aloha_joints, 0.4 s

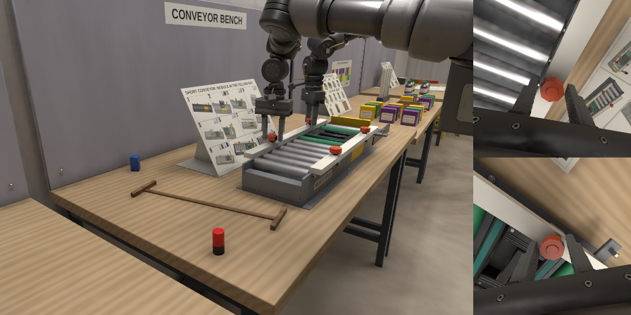R joints 104 14 -127 72 -62 22 -86, 627 -205 937, 0 0 -100, 83 -56 0, 41. L joints 100 6 -114 73 -71 16 86, 595 93 938, 0 0 -100, 95 30 0, 41. Torso joints 749. Base. Camera 6 923 1214, 63 -70 -33, -74 -67 1
[1.739, 0.099, -1.985, 1.277, -1.234, 0.271, 1.499, 0.38, 1.815, 0.250, -2.211, 1.265, -1.082, 0.393, -1.508, 0.38, 0.749, 0.000, 0.000, 0.000]

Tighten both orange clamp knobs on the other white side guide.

[1.735, 0.099, -1.975, 1.271, -1.248, 0.267, 2.426, 0.38, 1.820, 0.250, -2.220, 1.270, -1.071, 0.399, -2.439, 0.38, 0.749, 0.000, 0.000, 0.000]
